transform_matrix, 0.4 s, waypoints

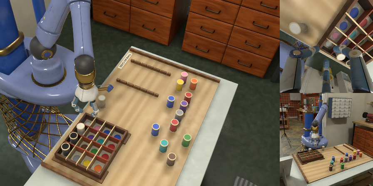R 351 -119 105, 1 -1 -100, 11 -99 2, 43, tips 0 -29 146, 26 15 146, -26 15 146. Base. Camera 849 -807 1172, -25 61 -75, 90 43 6
matrix: 0.994 0.108 0.005 0.351 0.108 -0.994 -0.015 -0.119 0.003 0.015 -1.000 0.105; gripper: 0.043; thumb: 0.000 -0.029 0.146; index: 0.026 0.015 0.146; middle: -0.026 0.015 0.146
base: 0.000 0.000 0.000

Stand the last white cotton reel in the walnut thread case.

matrix: 0.994 0.109 0.003 0.348 0.109 -0.994 -0.002 -0.013 0.003 0.003 -1.000 0.094; thumb: 0.000 -0.030 0.146
